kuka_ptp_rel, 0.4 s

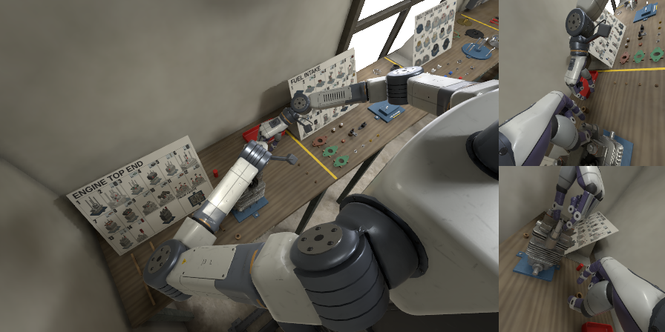R joints 55 33 -88 73 119 -32 -66, 541 -54 148, -1 24 -97, 27 94 23, 16, tips 23 25 125, 21 67 126, 7 44 74, -10 40 66, -21 39 60. L joints 39 37 -69 116 31 -63 33, 449 44 225, -1 0 -100, -77 64 1, 10, tips 15 -29 125, 15 -65 126, 6 -44 74, -10 -40 66, -21 -39 60. Torso joints 939. Base. Camera 88 344 950, 44 -31 -84, -58 -82 0

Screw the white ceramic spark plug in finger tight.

R: GRIP(15.5)
L: PTP_REL {A1 -7.38, A2 -12.29, A3 3.71, A4 -1.37, A5 -22.18, A6 -26.84, A7 30.18}
L: GRIP(10.0)
